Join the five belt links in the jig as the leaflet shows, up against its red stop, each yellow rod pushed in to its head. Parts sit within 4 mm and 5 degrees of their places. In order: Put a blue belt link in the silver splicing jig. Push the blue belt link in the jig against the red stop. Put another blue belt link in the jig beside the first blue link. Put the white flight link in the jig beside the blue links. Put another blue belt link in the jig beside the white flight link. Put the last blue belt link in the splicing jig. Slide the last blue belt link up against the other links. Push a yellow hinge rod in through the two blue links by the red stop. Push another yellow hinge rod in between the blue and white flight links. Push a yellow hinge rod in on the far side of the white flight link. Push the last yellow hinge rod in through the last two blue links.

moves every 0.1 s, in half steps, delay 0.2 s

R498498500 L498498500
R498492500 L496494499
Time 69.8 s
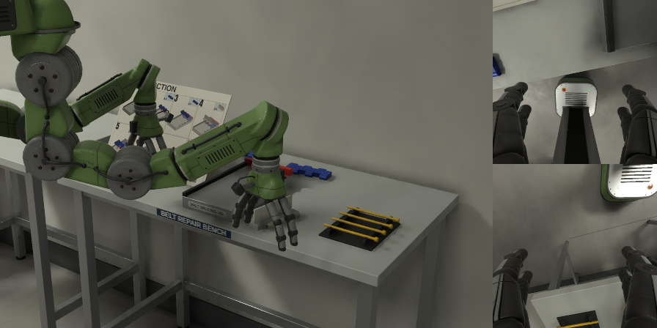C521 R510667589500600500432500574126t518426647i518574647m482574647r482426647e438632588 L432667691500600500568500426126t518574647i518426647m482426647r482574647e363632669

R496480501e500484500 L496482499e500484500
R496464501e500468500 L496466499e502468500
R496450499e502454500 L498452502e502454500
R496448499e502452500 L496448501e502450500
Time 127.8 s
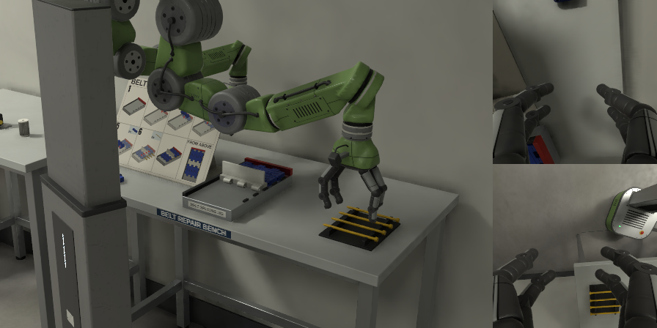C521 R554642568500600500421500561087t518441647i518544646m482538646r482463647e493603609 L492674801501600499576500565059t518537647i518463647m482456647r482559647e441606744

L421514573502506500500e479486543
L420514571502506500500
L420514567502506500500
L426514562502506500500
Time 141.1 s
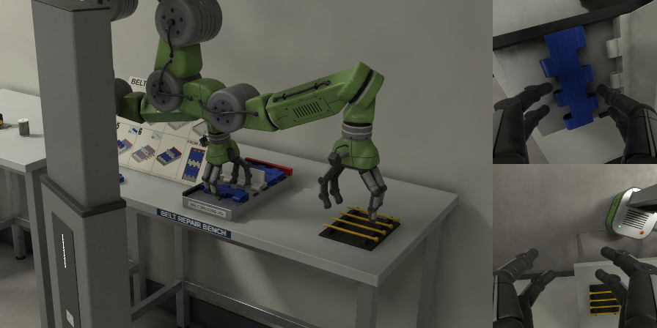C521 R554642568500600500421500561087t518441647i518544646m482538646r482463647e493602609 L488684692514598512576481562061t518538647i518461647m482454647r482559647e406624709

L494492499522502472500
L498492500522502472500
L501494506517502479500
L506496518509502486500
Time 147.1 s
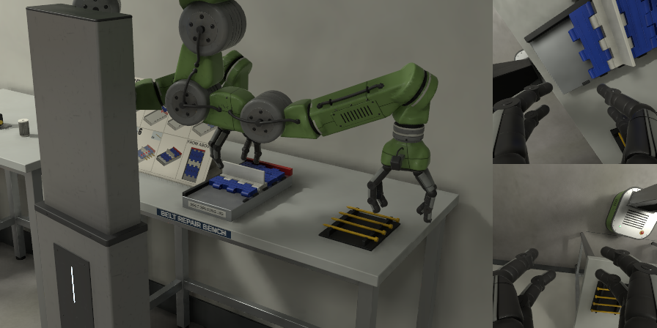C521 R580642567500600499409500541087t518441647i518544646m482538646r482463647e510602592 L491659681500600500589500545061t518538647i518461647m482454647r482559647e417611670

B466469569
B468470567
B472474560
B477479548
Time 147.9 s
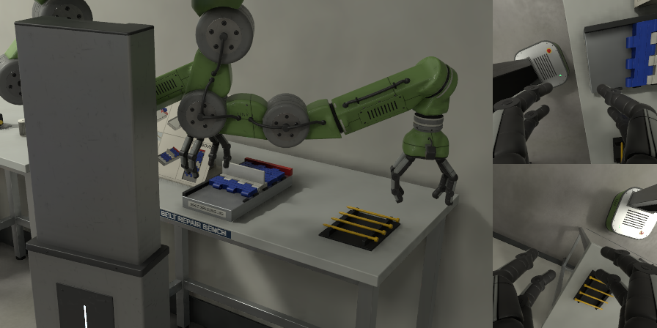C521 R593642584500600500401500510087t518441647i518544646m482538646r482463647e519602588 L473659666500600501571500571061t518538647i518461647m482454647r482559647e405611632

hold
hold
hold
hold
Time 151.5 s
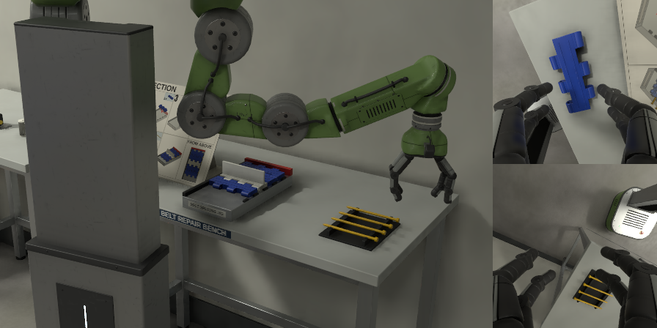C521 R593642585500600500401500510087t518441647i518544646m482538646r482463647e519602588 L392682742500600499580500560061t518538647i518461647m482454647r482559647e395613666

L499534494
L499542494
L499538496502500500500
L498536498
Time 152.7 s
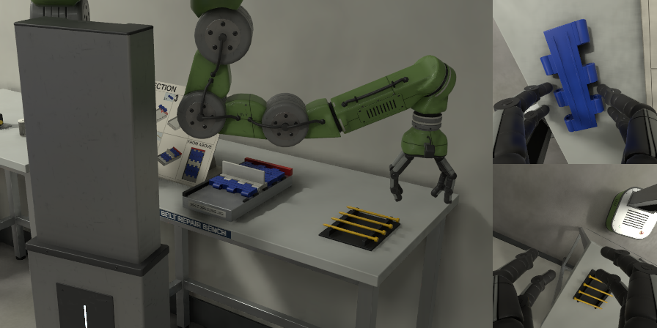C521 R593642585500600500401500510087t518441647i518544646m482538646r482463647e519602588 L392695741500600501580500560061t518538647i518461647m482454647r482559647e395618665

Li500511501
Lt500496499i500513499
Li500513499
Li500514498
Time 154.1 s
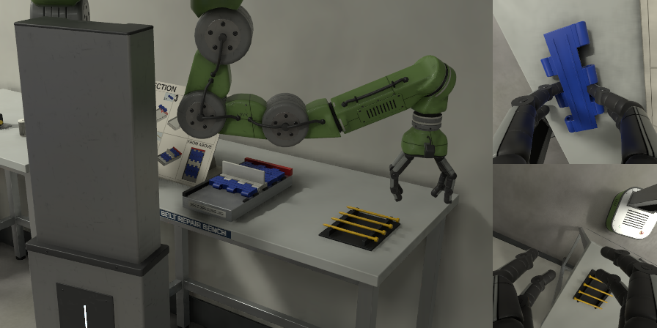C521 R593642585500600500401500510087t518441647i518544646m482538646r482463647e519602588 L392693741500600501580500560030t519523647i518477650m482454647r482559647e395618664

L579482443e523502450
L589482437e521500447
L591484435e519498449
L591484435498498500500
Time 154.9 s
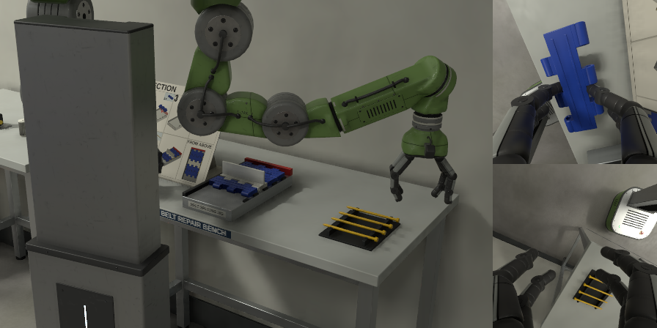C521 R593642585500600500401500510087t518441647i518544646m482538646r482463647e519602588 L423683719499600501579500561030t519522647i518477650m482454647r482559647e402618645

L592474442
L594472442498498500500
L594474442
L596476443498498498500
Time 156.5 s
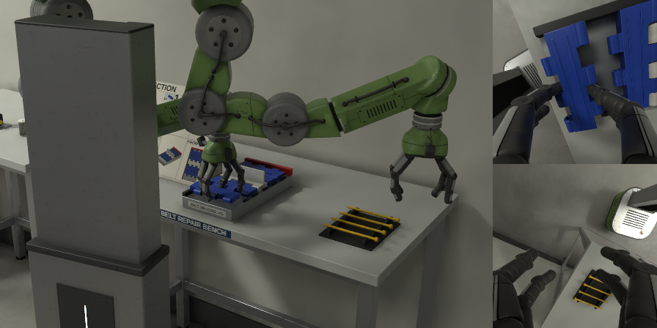C521 R593642585500600500401500510087t518441647i518544646m482538646r482463647e519602588 L482682681499600501578500563030t519522647i518477650m482454647r482559647e416620640

L498504502495500505500
L496504501
L495502503498500502500
L493502503
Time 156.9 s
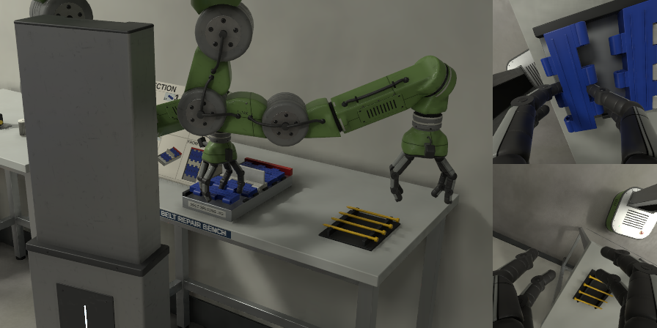C521 R593642585500600500401500510087t518441647i518544646m482538646r482463647e519602588 L482683681497600498578504563030t519522647i518477650m482454647r482559647e418619641

L494502501
L494504499
L496508499
L496512499
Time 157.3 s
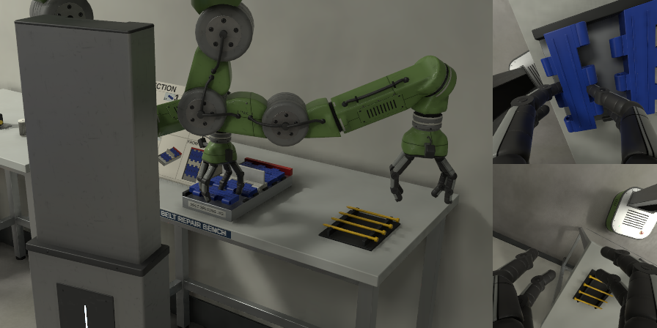C521 R593642585500600500401500510087t518441647i518544646m482538646r482463647e519602588 L481683681496600497578505563030t519522647i518477650m482454647r482559647e419619642

L496510499
hold
hold
hold
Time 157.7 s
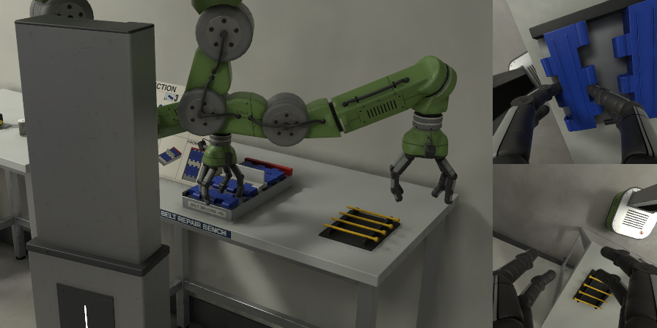C521 R593642585500600500401500510087t518441647i518544646m482538646r482463647e519602588 L481685681496600497578505563030t519522647i518477650m482454647r482559647e419620642

Lt500511500i500491500m500502500r500502500
Lt500522500i500486501
Lt500522499i500485500
Lt500517499i500487499
Lt500501500i500495498
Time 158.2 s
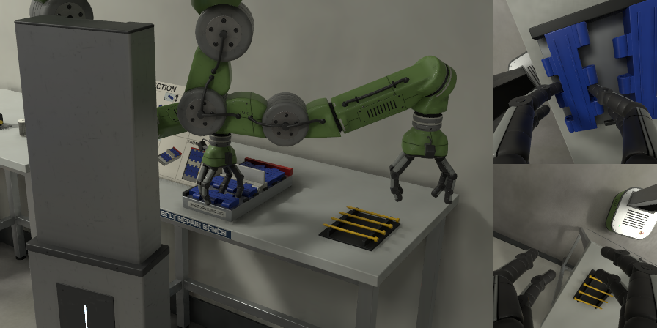C521 R593642585500600500401500510087t518441647i518544646m482538646r482463647e519602588 L481686681496600497578505563036t519526646i518475650m482455647r482559647e418620641

L498500500t500495501i500499498
Lt500493501i500501498
Lt499495500
hold
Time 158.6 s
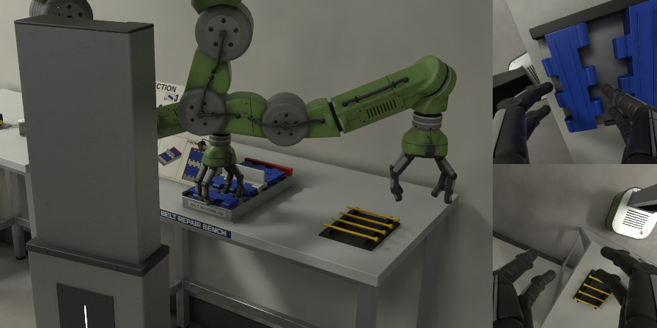C521 R593642585500600500401500510087t518441647i518544646m482538646r482463647e519602588 L481686682496600497578505563065t519542646i518461649m482456647r482560647e418620642

Li500500499
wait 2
L498496500506500493500
L498494500513500486500
L498494500519500479500
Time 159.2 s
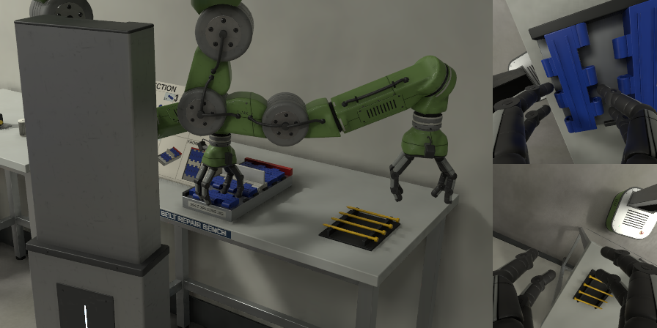C521 R593642585500600500401500510087t518441647i518544646m482538646r482463647e519602588 L481686682496600497578505563060t518538646i518462647m482456647r482560647e418620642

L498492500522498474500
L501492504519498475500
L506492511514500481500
L513496525508500489500
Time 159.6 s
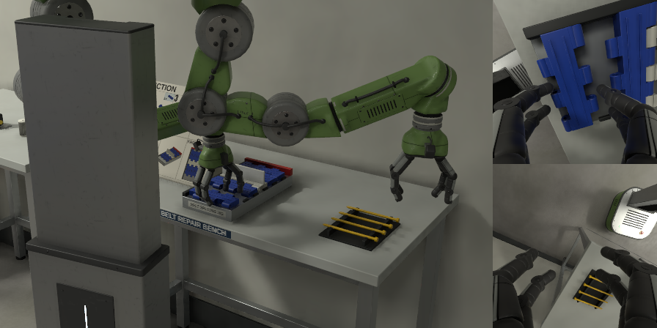C521 R593642585500600500401500510087t518441647i518544646m482538646r482463647e519602588 L482684682510599509577487563060t518538646i518462647m482456647r482560647e410624636

L519500537
L519500535
L511500525
L508498518
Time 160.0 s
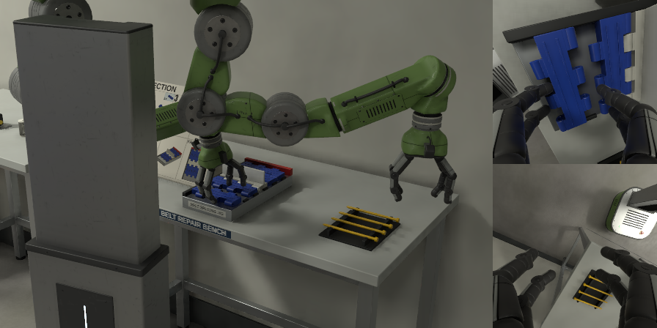C521 R593642585500600500401500510087t518441647i518544646m482538646r482463647e519602588 L485683687518597516575476562060t518538646i518462647m482456647r482560647e409625635

L507498516
L502498511
hold
hold
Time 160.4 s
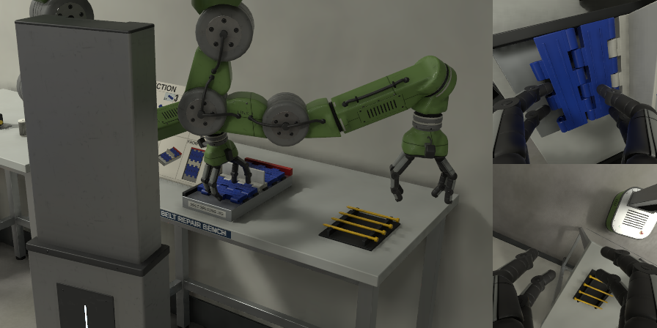C521 R593642585500600500401500510087t518441647i518544646m482538646r482463647e519602588 L488684692518597515575476562060t518538646i518462647m482456647r482560647e413624638

hold
Rt500499500i500502501m500501501r500498500
Rt500495501i500509502m500510503r500489502
Rt500489501i500519502m500523503r500476502
Rt500489501i500525500m500531500r500469500
Rt500491499i500521498m500526497r500474497
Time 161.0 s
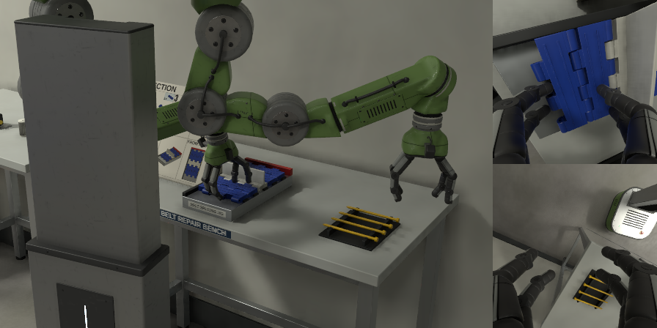C521 R593642585500600500401500510089t518441647i518546647m482539647r482462647e519602588 L488684693518597516575476562060t518538646i518462647m482456647r482560647e413624639

Rt500495499
Rt500497499
hold
hold
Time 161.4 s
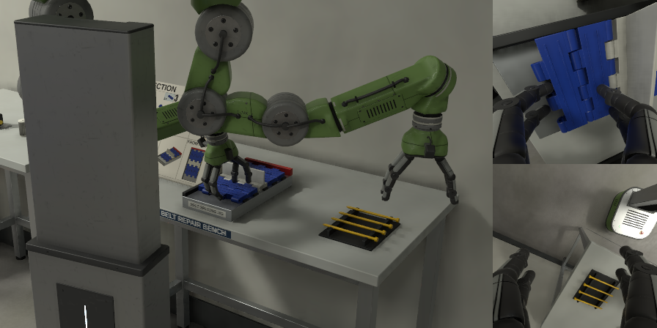C521 R593642585500600500401500510126t518427647i518572647m482572647r482429647e519602588 L488684693518597516575476562060t518538646i518462647m482456647r482560647e413624639

R499512524500490500500t500510500i500495500m500494500r500506500 L493484494
R501526551500480500500t500513500i500489500m500489500r500512500 L487472493498500502500
R503540574500472500500t500511500i500489500m500488500r500512500 L472470506494500507500
R502548586500466498500t500508500i500489500m500489500r500512500 L458476524491500512500e507476516
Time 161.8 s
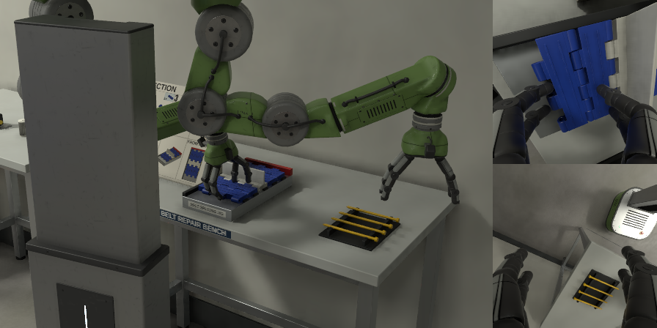C521 R593642586500600500400500509126t518426647i518574647m482573647r482427646e519602589 L488683692518597516575476562060t518538646i518462647m482456647r482560647e412624638

R501552592500462498500t500506500i500489500m500489500r500512500 L438480540486500518500
R499550594502462498500t500505500i500489500m500488500r500512500 L425484547481500521500
R498548596502464498500t500505500i500489500m500489500r500512500 L431490547484500519500
R498548596502464498500t500506499i500489499m500489497r500512495 L447496538488500516500
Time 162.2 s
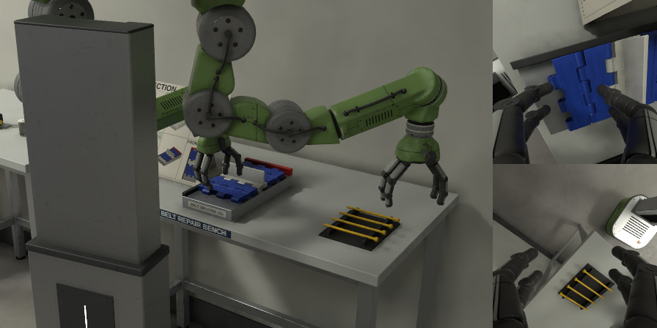C521 R594653604500600499401499484100t518442647i518558647m482557647r482444647e520608594 L479677696511599509576486563060t518538646i518462647m482456647r482560647e413620641

R499548594502462498500t500507500i500489495m500488493r500512491 L469500520494500509500
R499546594502462498500t500508500i500489490m500487487r500513485 L487500505
R501546594502464498500t500509497i500487485m500488486r500511488
R501546594502464498500t500509494i500489489m500489491r500510493
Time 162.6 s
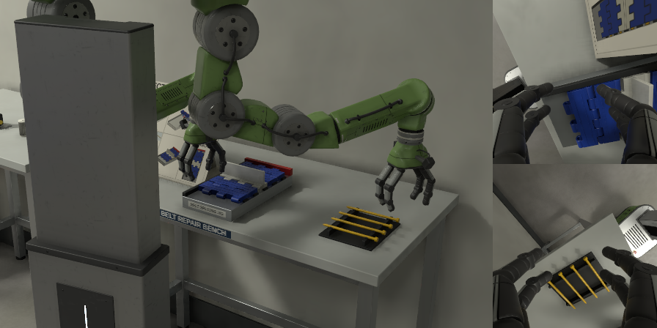C521 R595663625499600499409499458079t518449647i518544646m482542644r482460642e522612601 L468676704501600500577499564060t518538646i518462647m482456647r482560647e415616647

R500546596502462498500t500509491i500489493m500490496r500510498
R500546596502462498500t500510488i500490498m500490499r500511500
R500544588502466498500t500511489i500490499m500488499r500511499
R500540576503470496500t500509493i500489499m500494499r500506499
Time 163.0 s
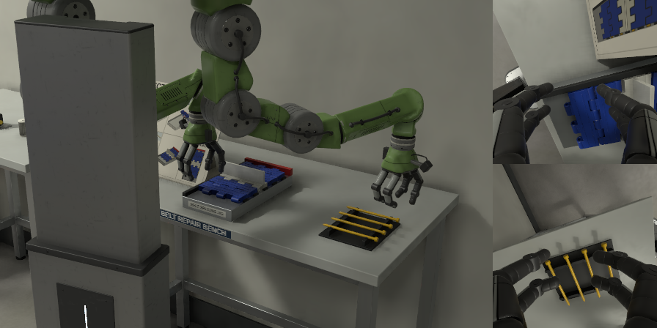C521 R596674645499600499424499435053t518461641i518529632m482528631r482473631e527613610 L468676704500600501577500564060t518538646i518462647m482456647r482560647e415616647

R500532559503476496500t500507498i500495500m500495500r500505500
R499522543502482498500t500506500i500495500m500497500
R497512522502490498500t500505500i500498500r500502500
Rt500508500
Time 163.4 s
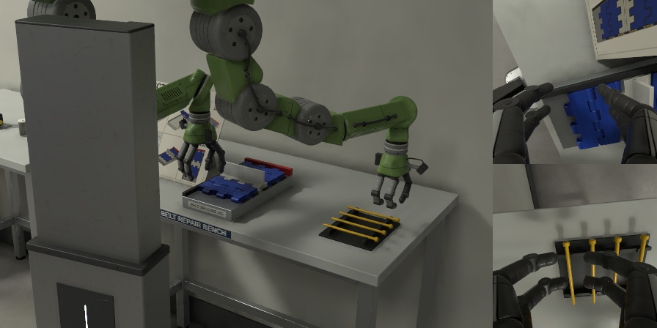C521 R596683662500600499440499420029t518473631i518518630m482518630r482483630e532611619 L468677704500600500577500564060t518538646i518462647m482456647r482560647e415616647

hold
Rt500506500
Rt500501499i500497499m500497499r500503499
Rt500503498i500492497m500493497r500507497
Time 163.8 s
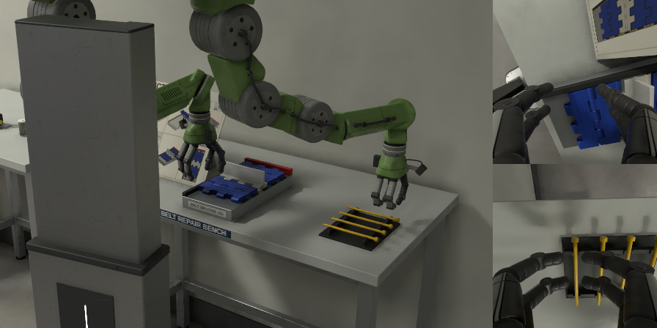C521 R596685665500600500444500417019t518481631i518516631m482516630r482485631e533611621 L468676704500600501577500564060t518538646i518462647m482456647r482560647e415616647

R498496500t500501499i500498499m500499499r500501499
R498492500t500501500i500502501m500502501r500498501
Rr500496502
hold
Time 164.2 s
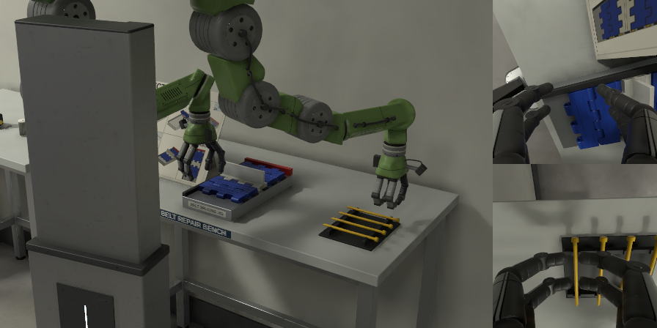C521 R596685665500600500444500417011t518484630i518511629m482512629r482489629e533611621 L468676704500600500577500564060t518538646i518462647m482456647r482560647e415616647

hold
R496514497
R496530497
R494536499
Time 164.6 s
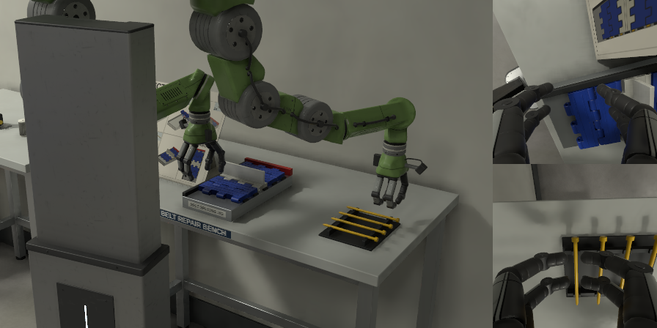C521 R596684665500600500444500417015t518484630i518515631m482515630r482485631e533611621 L468676704500600500577500564060t518538646i518462647m482456647r482560647e415616647

R496532499500500500500
R496528499
R496522497
R496512497
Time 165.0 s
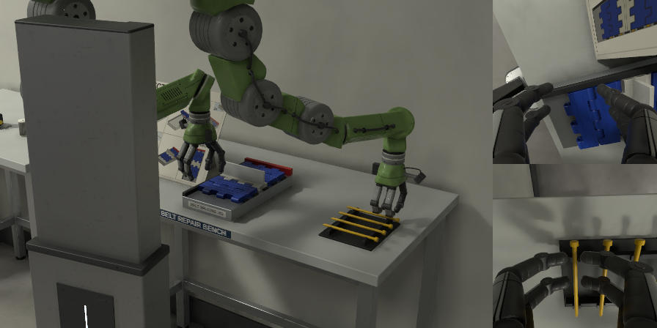C521 R596691665500600500444500417015t518484630i518515631m482515630r482485631e534612621 L468676704500600500577500564060t518538646i518462647m482456647r482560647e415616647

hold
hold
hold
Rt500504500i500497500m500497500r500503500
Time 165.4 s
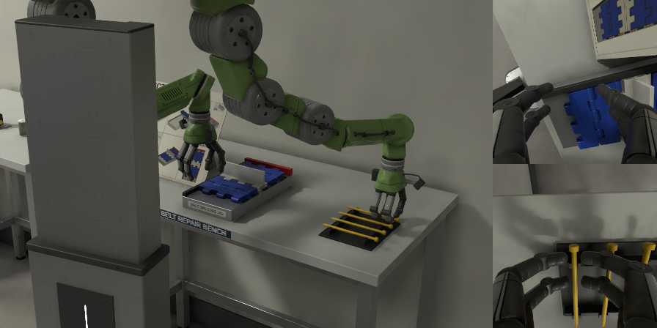C521 R596695664500600500444500417015t518484630i518515631m482515630r482485631e534613622 L468676704500600501577500564060t518538646i518462647m482456647r482560647e415616647

Rt500506500i500495500m500495500r500505500
Ri500495500r500505500
Rt500504500i500495500m500495500r500505500
Rt500503500i500495500m500495500r500505500
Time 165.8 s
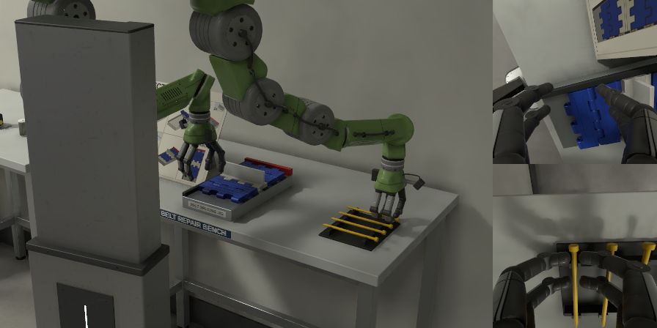C521 R596695664500600500444500417008t518488630i518512631m482512630r482488631e534613621 L468676704500600500577500564060t518538646i518462647m482456647r482560647e415616647

Ri500495500m500495500r500505500
Rt500499500i500498499m500499499r500502499
Rt500502498i500495496m500495496r500505496
hold
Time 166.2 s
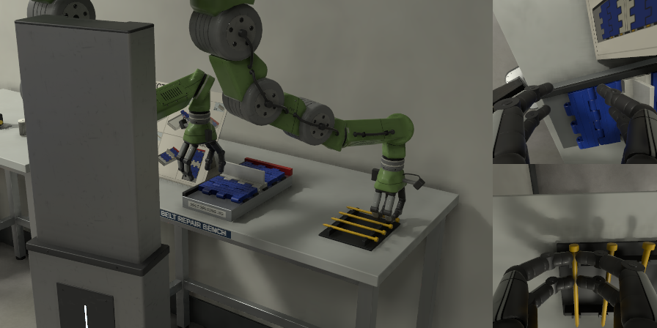C521 R596694664500600500444500417002t518491631i518509632m482509631r482491632e534613621 L468676704500600501577500564060t518538646i518462647m482456647r482560647e415616647

Ri500496497
Ri500495497r500506496
R496494499t500503498i500494497m500494497r500507496
R496474499i500493496m500493496r500508495
R493452503t500504498r500509495
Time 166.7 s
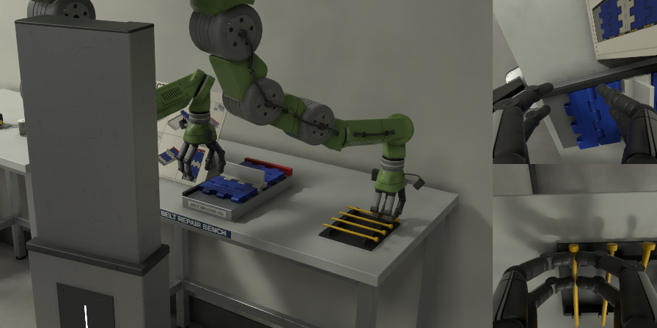C521 R596694664500600500444500417001t518491630i518508630m482509630r482491630e534613622 L468676704500600500577500564060t518538646i518462647m482456647r482560647e415616647

R476450515i500492495m500492495
R455464531t500505497i500491495m500491495r500510494
R435482548
R420494559
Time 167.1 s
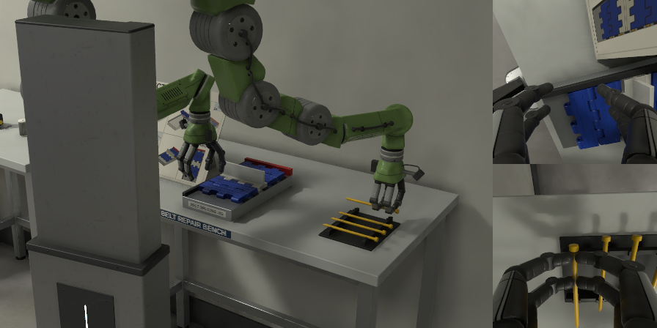C521 R594687666500600500444500417001t518491630i518508630m482509630r482491630e532613621 L468676704500600500577500564060t518538646i518462647m482456647r482560647e415616647

R411502563
R411504563
R411504563
R413504561
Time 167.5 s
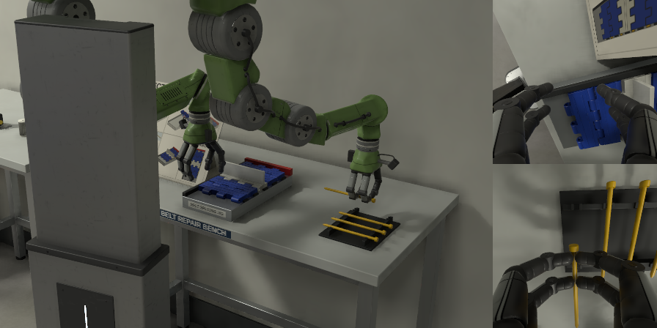C521 R579686678500600500444500417001t518491630i518508630m482508630r482491630e523615624 L468676704500600500577500564060t518538646i518462647m482456647r482560647e415616647

R421502557
R430502549
R441502539
R453502531
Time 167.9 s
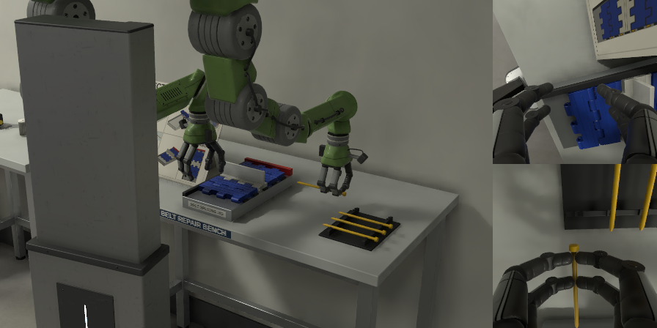C521 R561687691500600500444500417001t518491630i518508630m482508630r482491630e516616629 L468676704500600501577500564060t518538646i518462647m482456647r482560647e415616647

R472500517
hold
hold
R498498498
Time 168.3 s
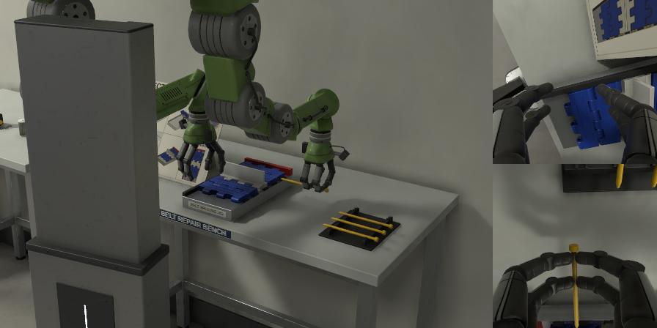C521 R552687698500600500444500417001t518491630i518508630m482508630r482491630e512617632 L468676704500600500577500564060t518538646i518462647m482456647r482560647e415616647

R498500500
R498506510
R497512522
R493508521
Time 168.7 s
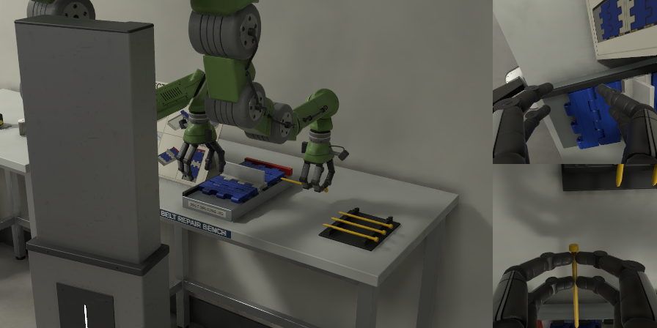C521 R551688698500600500444500417001t518491630i518508630m482508630r482491630e512617632 L468676704500600500577500564060t518538646i518462647m482456647r482560647e415616647

R487502514
R484498507
R485498505
R482496506
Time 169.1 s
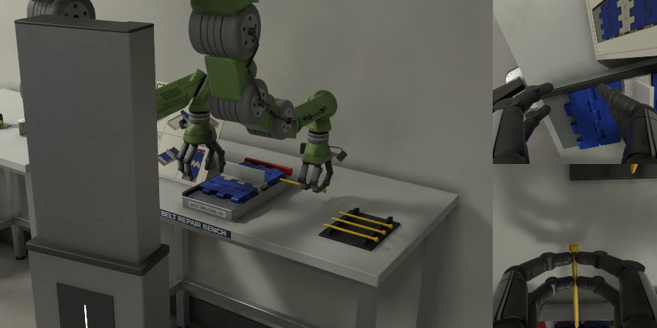C521 R550690702500600500444500417001t518491630i518508630m482508630r482491630e513615635 L468677704500600500577500564060t518538646i518462647m482456647r482560647e415616647

R479498512
R472498517
R467498520
R465498521
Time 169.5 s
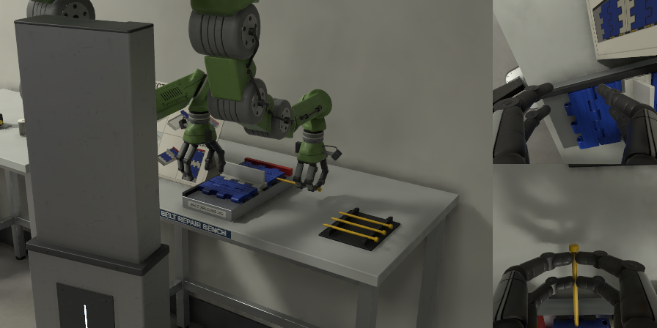C521 R547689704500600500444500417001t518491630i518508630m482508630r482491631e512615636 L468676704500600501577500564060t518538646i518462647m482456647r482560647e415616647

R465498519
R465498519
R465498519
R465496519
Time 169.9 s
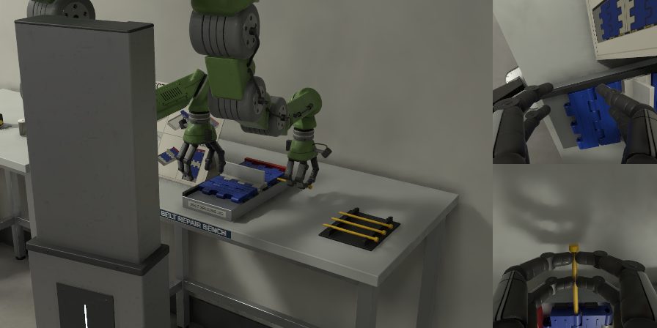C521 R540690709500600500444500417001t518491630i518508630m482508630r482491631e509615639 L468677704500600500577500564060t518538646i518462647m482456647r482560647e415616647

R470496518
R479498510
hold
hold
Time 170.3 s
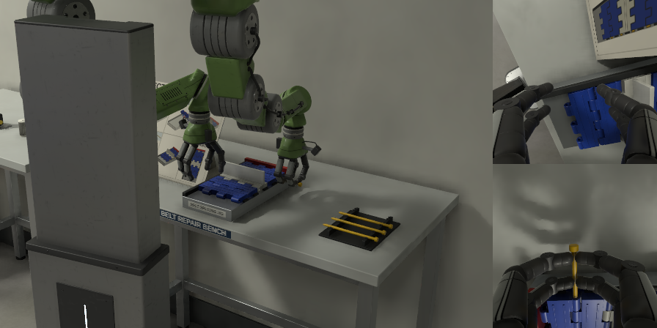C521 R533689713500600500444500417001t518491630i518508630m482508630r482491631e507613642 L468676704500600500577500564060t518538646i518462647m482456647r482560647e415616647

hold
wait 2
R501498496
hold
hold
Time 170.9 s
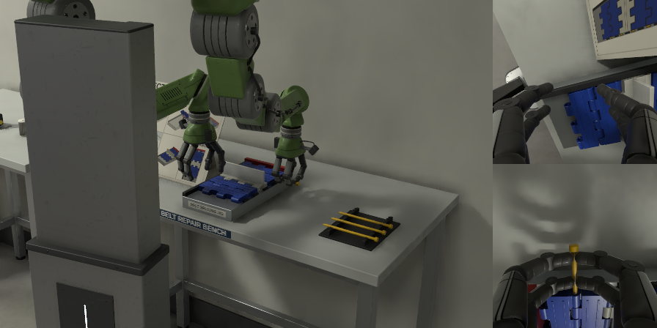C521 R533689714500600500444500417001t518491630i518508630m482508630r482491631e507613642 L468676704500600500577500564060t518538646i518462647m482456647r482560647e415616647

hold
Rt500502499i500495498m500495498r500506497
Rt500500501i500499500m500499500r500501500
Rt500499500i500501500m500501500r500499500
Rt500498500i500502500m500502500r500498500
Rt500497500i500503500m500503500r500497500
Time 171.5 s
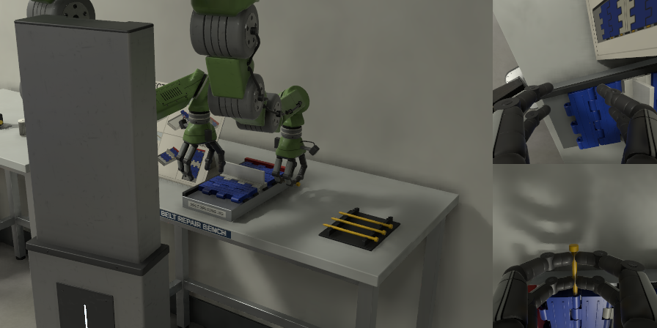C521 R533689714500600500444500417001t518491630i518508631m482508631r482491631e507614642 L468676704500600500577500564060t518538646i518462647m482456647r482560647e415616647

Rt500496500i500504500m500504500r500497500
Rt500492500i500509500m500509500r500491500
hold
hold
